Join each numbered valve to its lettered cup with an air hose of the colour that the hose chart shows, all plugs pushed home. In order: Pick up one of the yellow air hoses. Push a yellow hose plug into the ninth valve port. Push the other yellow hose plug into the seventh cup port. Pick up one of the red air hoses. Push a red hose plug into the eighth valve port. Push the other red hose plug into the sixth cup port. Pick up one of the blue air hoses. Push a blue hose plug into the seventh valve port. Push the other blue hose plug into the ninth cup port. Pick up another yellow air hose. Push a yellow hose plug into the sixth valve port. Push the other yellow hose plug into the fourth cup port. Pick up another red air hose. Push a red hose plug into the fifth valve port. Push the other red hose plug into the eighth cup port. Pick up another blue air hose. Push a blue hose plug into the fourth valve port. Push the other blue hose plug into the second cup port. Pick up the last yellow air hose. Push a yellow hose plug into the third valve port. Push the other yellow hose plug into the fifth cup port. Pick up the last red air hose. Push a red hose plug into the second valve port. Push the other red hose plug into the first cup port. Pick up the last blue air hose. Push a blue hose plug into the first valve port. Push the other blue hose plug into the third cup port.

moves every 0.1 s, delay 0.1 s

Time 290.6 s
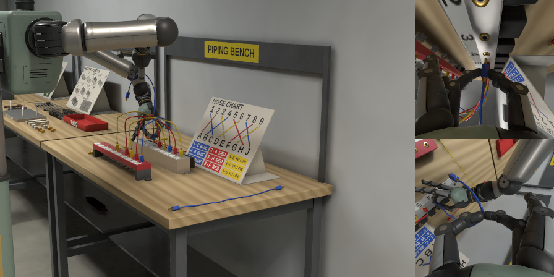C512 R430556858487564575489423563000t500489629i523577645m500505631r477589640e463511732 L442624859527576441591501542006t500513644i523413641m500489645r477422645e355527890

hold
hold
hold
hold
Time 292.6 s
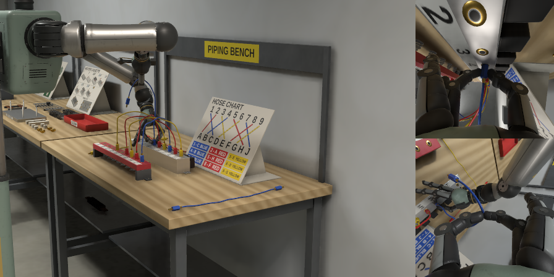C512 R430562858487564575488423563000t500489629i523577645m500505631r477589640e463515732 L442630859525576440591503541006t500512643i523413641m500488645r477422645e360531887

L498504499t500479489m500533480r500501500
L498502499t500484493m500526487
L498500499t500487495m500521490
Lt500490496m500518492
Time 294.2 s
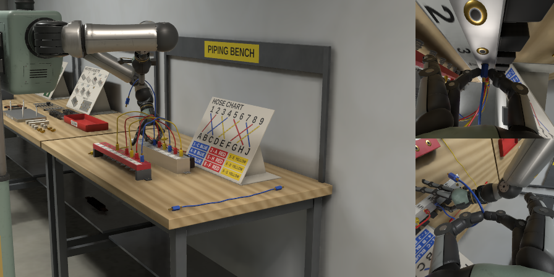C512 R430562858487564575489423563000t500489629i523577645m500505631r477589640e463515732 L442630859524577440591504542010t500514644i523410639m500487646r477414641e360531887

Li500493494m500502499r500493496
Lm500504499
Lt500498499
Lr500499499
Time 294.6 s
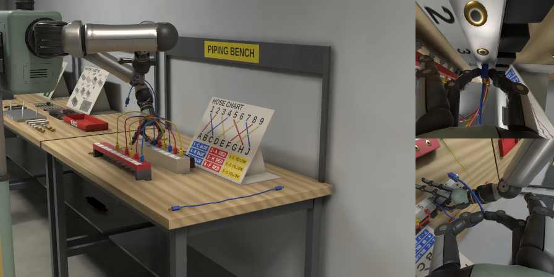C512 R430562858487564575489423563000t500489629i523577645m500505631r477589640e463515732 L442630859524577440591504542010t500514645i523406637m500487646r477405636e360531887

Lm500503499r500498498
Li500495496m500502499
Lm500503499r500500499
Lt500497499m500504499r500501501
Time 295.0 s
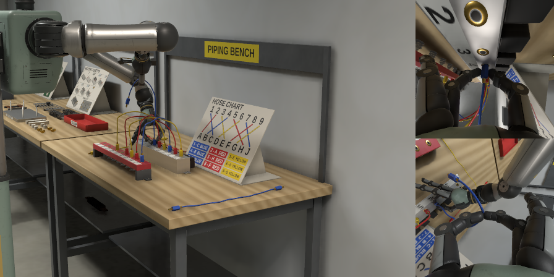C512 R430562858487564575489423563000t500489629i523577645m500505631r477589640e463515732 L442630859524577441591504542010t500514645i523406636m500487646r477404635e359531887

Lt500498499i500498499m500502499
Lt500499500i500501501m500501500r500499500
Lt500501500m500499500
Lm500499500
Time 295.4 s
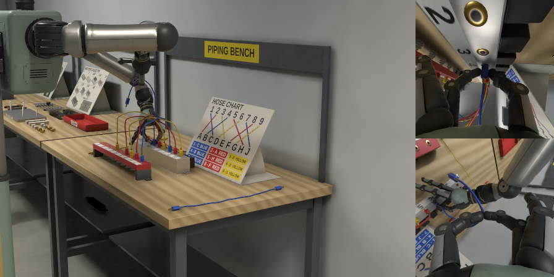C512 R430562858487564575489423563000t500489629i523577645m500505631r477589640e463515732 L442630859524577441591504542012t500515645i523405636m500486646r477403634e359531887

Lt500502500m500499500r500499499
Lt500502500m500498500r500501500
Lt500505500m500495500
Lt500507500i500496497m500493500r500499499
Li500494495r500495496
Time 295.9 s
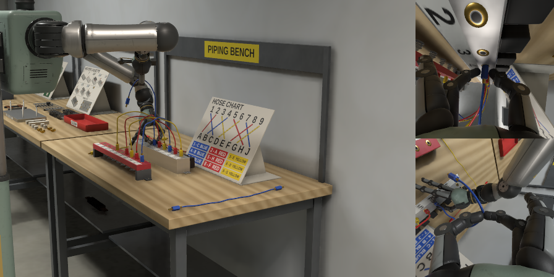C512 R430562858487564575489423563000t500489629i523577645m500505631r477589640e463515732 L442630859524577441591504542016t500517645i523406636m500484646r477407637e359531887

hold
Li500496496
Li500496496r500495496
hold
Li500495495
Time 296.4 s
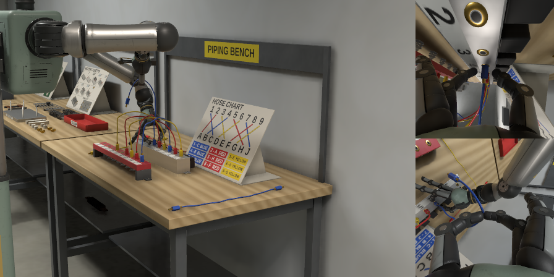C512 R430562858487564575489423563000t500489629i523577645m500505631r477589640e463515732 L442630859524577441591504542027t500523645i523403634m500478646r477405635e359531887

L499498500r500496497
L498494502r500496497
L495489506500499500500r500496496
L490483511500498501500r500496496
L483478515500496501500
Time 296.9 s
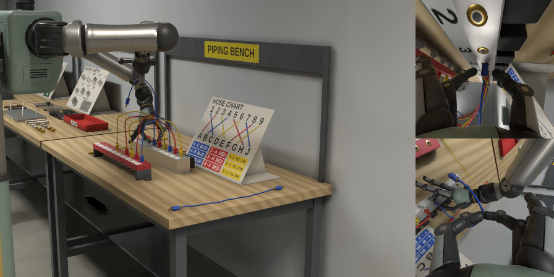C512 R430562858487564575489423563000t500489629i523577645m500505631r477589640e463515732 L442628861524577441591504542027t500523645i523402633m500478647r477401632e358529888

L475474517501492502500r500498498
L467472517501489504500
L461472515501486505500
L459471511501484505500r500497498
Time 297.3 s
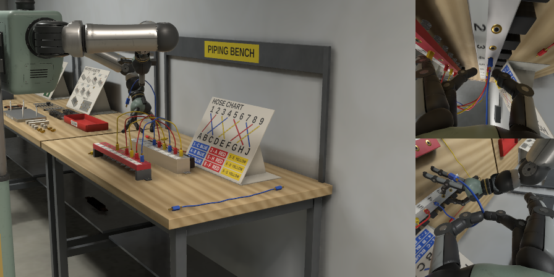C512 R430562858486564575489423563000t500489629i523577645m500505631r477589640e463515732 L432618868528578444585507552027t500523645i523402633m500478647r477403634e343522896

L460468506501484505500r500497498
L465464499502485505500r500496497
L471461492502485506500r500496497e461485502
L479458486501485506500e471484500
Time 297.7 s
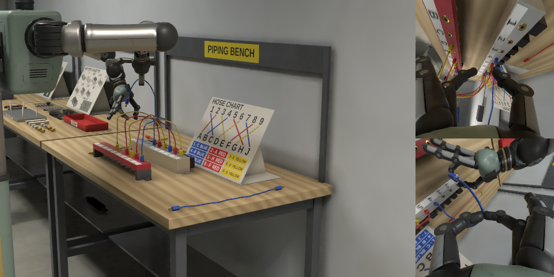C512 R430562858487564575488423563000t500489629i523577645m500505631r477589640e463515732 L415604872535582454569511572027t500523645i523402633m500478646r477401632e318516901

L486455481501484506500e481484498
L492456479501485505500r500498498
L497461480501487504500
L499468484501489504500
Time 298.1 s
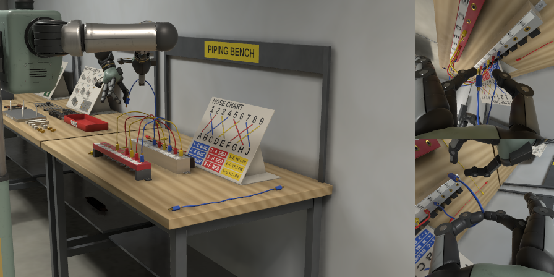C512 R430562858487564575489423563000t500489629i523577645m500505631r477589640e463515732 L408585865539585464549514586027t500523645i523402633m500478647r477399631e307510900

L500478488501493503500
L500488492500496502500
L500494496
hold
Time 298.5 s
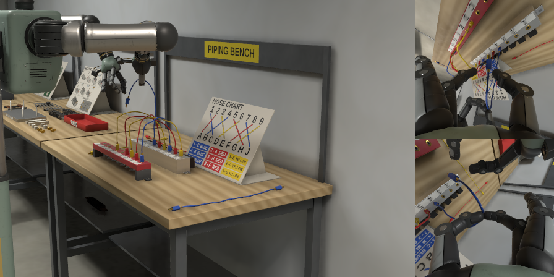C512 R430562858486564575489423563000t500489629i523577645m500505631r477589640e463515732 L408575860539587470537515592027t500523645i523402633m500478646r477399631e308506900

hold
hold
hold
hold
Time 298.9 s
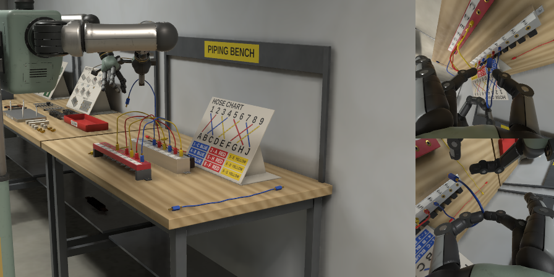C512 R430562858487564575489423563000t500489629i523577645m500505631r477589640e463515732 L408575860539587470537515592027t500523645i523402633m500478646r477399631e308506900

hold
hold
hold
L500499497
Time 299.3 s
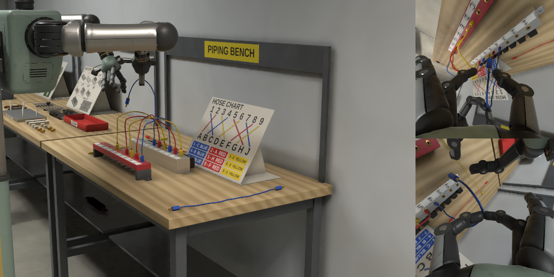C512 R430562858487564575489423563000t500489629i523577645m500505631r477589640e463515732 L408575860539587470537515592027t500523645i523402633m500478646r477399631e308506900

hold
hold
hold
L501501498502496500500
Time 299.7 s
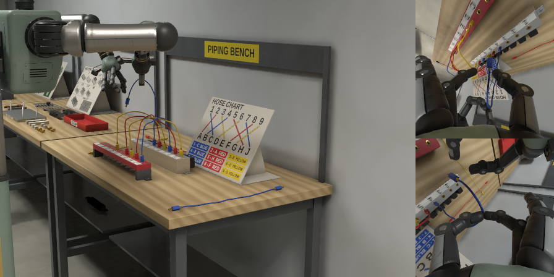C512 R430562858487564575489423563000t500489629i523577645m500505631r477589640e463515732 L408575860539587470537515592027t500523645i523402633m500478646r477399631e309506900

L502504497503492500500
L503507496505488499500
L504508495507485499500
L505509495507484500500
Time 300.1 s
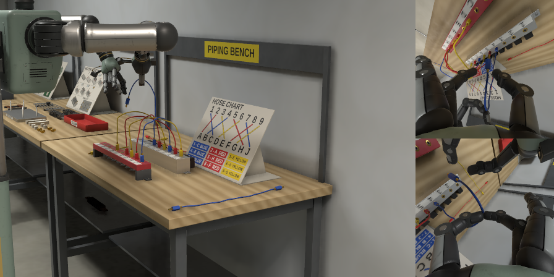C512 R430562858487564575489423563000t500489629i523577645m500505631r477589640e463515732 L409577860542588478527511596027t500523645i523402633m500478646r477399631e310506900

L507509496505487500500e522495499
L508510496503492500500
L509510497502496500500t500499500m500502500r500498498
L507508497t500495500m500505500
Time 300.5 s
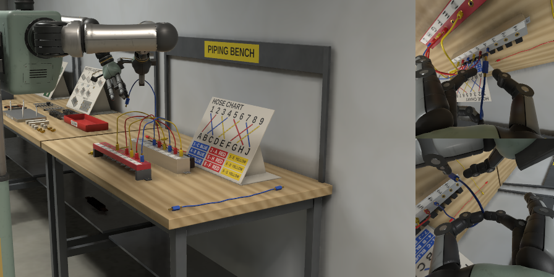C512 R430562858487564575489423563000t500489629i523577645m500505631r477589640e463515732 L413581859545589493508504600027t500523645i523402633m500478646r477399631e317505900

L505505498
L502502498t500495500m500505500r500498498
Lt500495500m500505500
Lt500496500m500505500
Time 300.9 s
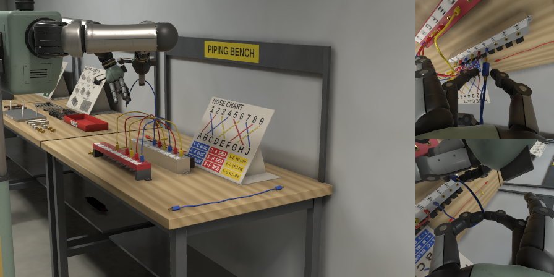C512 R430562858487564575489423563000t500489629i523577645m500505631r477589640e463515732 L415584858545589494507503600017t500518645i523402633m500484647r477400631e321506900

Lm500504499
Lt500489496i500497498m500516493r500500499
Lt500480491i500501500m500529484r500502502
Lt500475486i500504503m500536477r500505504
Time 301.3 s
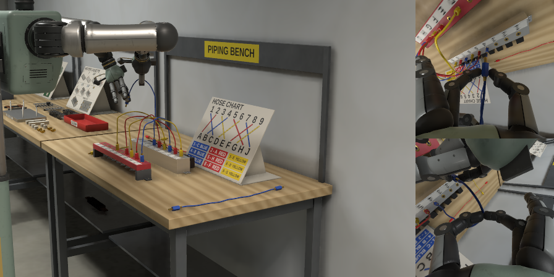C512 R430562858487564575489423563000t500489629i523577645m500505631r477589640e463515732 L415584858545589494507503600009t500515645i523402633m500488646r477401632e321506900

Li500506505m500535478r500505504
Lt500476487i500507505r500506504
Li500507505r500505504
Li500505504r500504503
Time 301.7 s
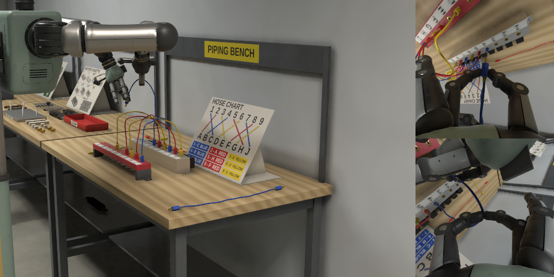C512 R430562858487564575489423563000t500489629i523577645m500505631r477589640e463515732 L415584858545589494507503600007t500513644i523407637m500489645r477407637e321506900

Li500506503r500505503
Ri500501500 Li500503502r500502501
Rt500501498i500507497m500498497r500503497 Li500499499
Rt500494500i500514492m500508499r500508494 Lr500503501
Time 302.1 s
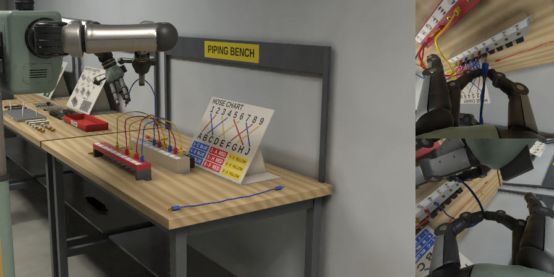C512 R430562858487564575489423563000t500489629i523578645m500505631r477589640e463515732 L415584858545589494507503600006t500513644i523416643m500489645r477413641e321506900

Rt500489500i500518489m500514499
Ri500514491m500514501r500514489 Li500496497r500505503
Ri500510493 Lr500506503
Ri500508494r500508493
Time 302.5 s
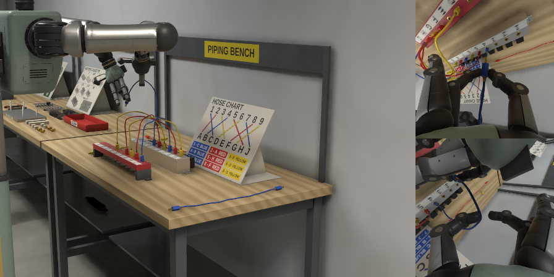C512 R430562858487564575489423563019t500480629i523596634m500517631r477598634e463515732 L415584858545589494507503600006t500513644i523416643m500489645r477416643e321506900

Rr500503497
Rm500501500
Rr500502498 Lr500502501
Rr500504497
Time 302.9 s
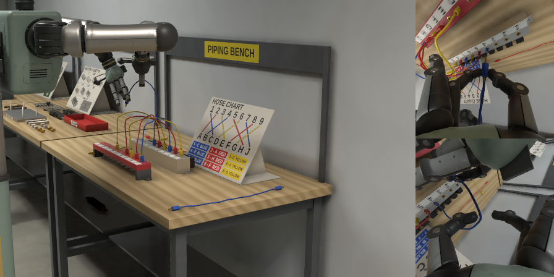C512 R430562858487564575489423563024t500478629i523603629m500520631r477600631e463515732 L415584858545589494507503600006t500513644i523416643m500489645r477421645e321506900

hold
R500498498r500502498
R500496495
R501493491 L499500499500501499500
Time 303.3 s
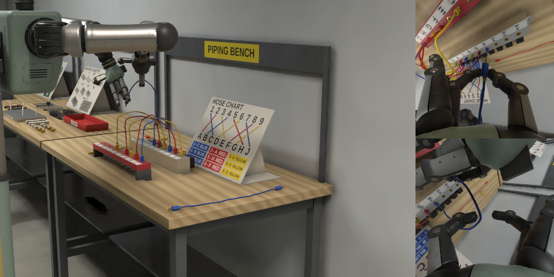C512 R430562858487564575489423563024t500478629i523603629m500520631r477603629e463515732 L415584858545589494507503600006t500513644i523416643m500489645r477422645e321506900

R501489486500499499500 L495502498500502498500
R502487483500498497500 L490507498500503497500
R502489484499495494500 L484515497499506495500
R501493487498492491500 L478523495498508494500
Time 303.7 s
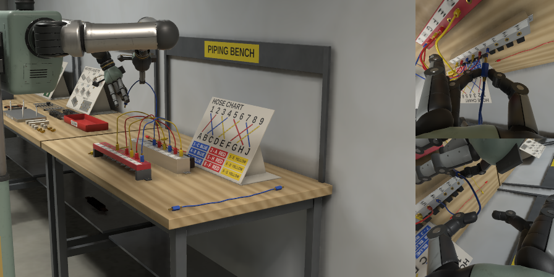C512 R431558853487565575486424563024t500478629i523603629m500520631r477603629e464513727 L413586858547588493510503599006t500513644i523416643m500489645r477422645e317508900

R500498492498490488500 L474530495498510491500
R500501495497488486500 L472536495498512490500
R499502497497487486500 L474539497498512490500
R499503496497487487500e497487508 L477540497498511491500
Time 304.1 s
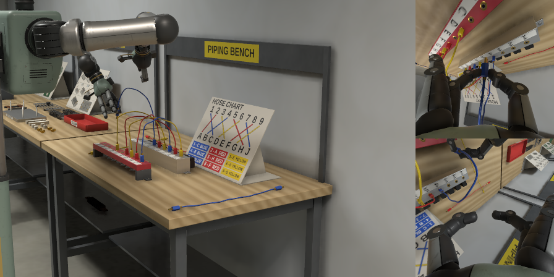C512 R431557849487569571464430562024t500478629i523603629m500520631r477603629e463508727 L403599856555582483525503597006t500513644i523416643m500489645r477422645e298518899

R501503496497487487500e497486507 L483538498498509492500
R502502495497487487500 L489534498499507494500
R501503496497487487500 L494528498499504497500
R500503496497486487500 L497523498
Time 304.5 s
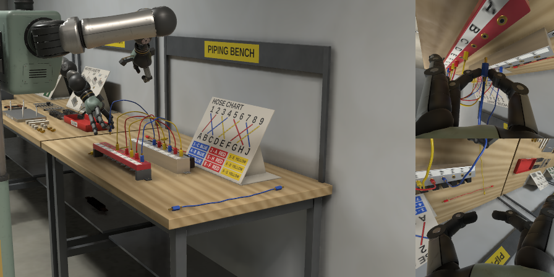C512 R431559848488575566439442555024t500478629i523603629m500520631r477603629e462502729 L395615856561575474538502592006t500513644i523416643m500489645r477422645e289524896

R499503496497486487500 L499515499500500499500
R499502496497486488500 L499508499e508500502
R500502496497485488500 L499503499e506498502
R500503495497485488500 L500500498e503500501
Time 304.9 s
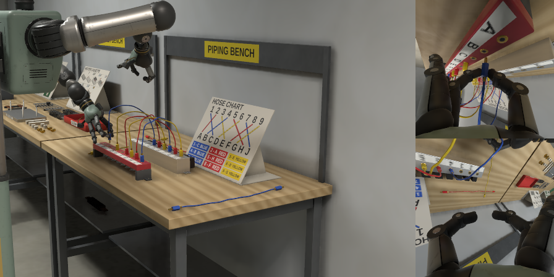C512 R432560847490580560419458542024t500478629i523603629m500520631r477603629e461497733 L394623856561574472539502592006t500513644i523416643m500489645r477422645e292526897

R499503496497485489500
R500503496497485489500
R500502496496485489500
R500502496496485490500
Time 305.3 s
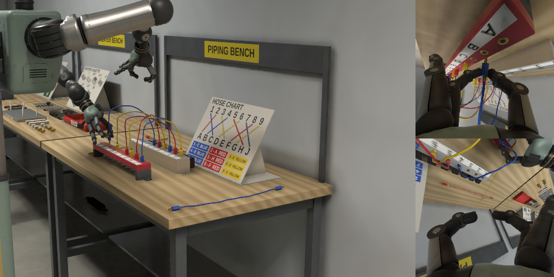C512 R432562846491584554406475523024t500478629i523603629m500520631r477603629e459493736 L394623856561574472539502592006t500513644i523416643m500489645r477422645e292526897

R500503496497484490500
R500503496497484490500e493489509
R500503496496484491500e492488510
R499502496496484491500
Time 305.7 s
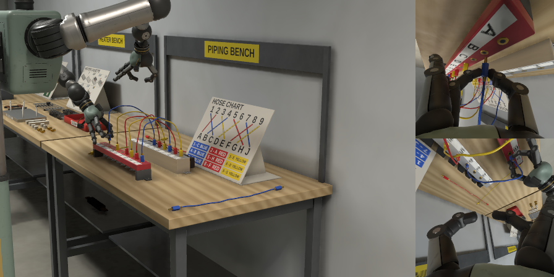C512 R432564845492588547400491500024t500478629i523603629m500520631r477603629e456489739 L395623856561574472539502592006t500513644i523416643m500489645r477422645e292526897

R499502496497484491500
R500503496497484492500
R500503495496483492500
R500502496496483492500
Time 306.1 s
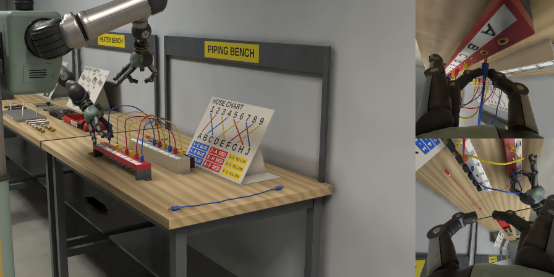C512 R432566844493591540403503475024t500478629i523603629m500520631r477603629e453485743 L394623856561574472539502592006t500513644i523416643m500489645r477422645e292526897

R500503496496483492500
R499503496496483493500
R500503496496483493500
R500503496496483493500
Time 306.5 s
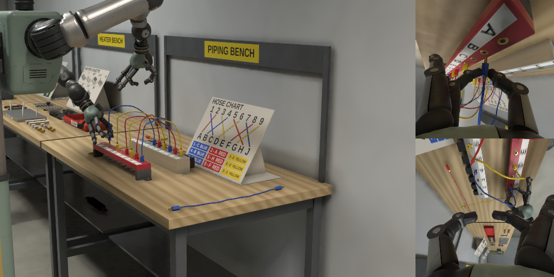C512 R432567842494594532414512451024t500478629i523603629m500520631r477603629e450481747 L395623856561574472539502592006t500513644i523416643m500489645r477422645e292526897

R500503496496482494500e490490511
R500503496496482494500
R499503496496483494500
R499503496496483495500
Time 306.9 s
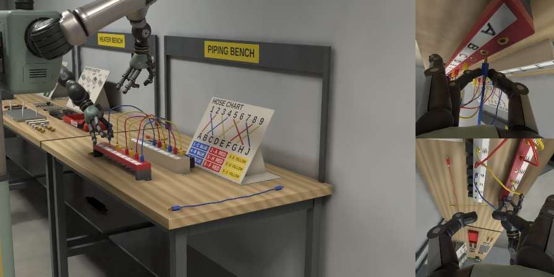C512 R433569841496597525432515429024t500478629i523603629m500520631r477603629e446477751 L395623856561574472539502592006t500513644i523416643m500489645r477422645e292525897

R500503496496482495500
R500503496496482495500
R500503495495482496500
R500502496495482496500
